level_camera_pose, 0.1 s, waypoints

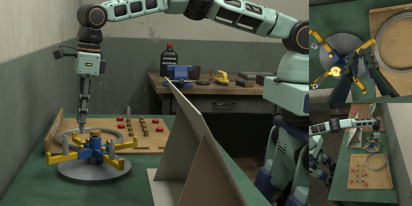R -199 262 1024, -10 100 -3, -26 0 97, 14. Base. Camera 1249, 1 21 98, 100 -4 0
R450565506490600497474500597014 B500500500

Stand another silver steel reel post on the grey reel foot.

R450569506491600498475500597007
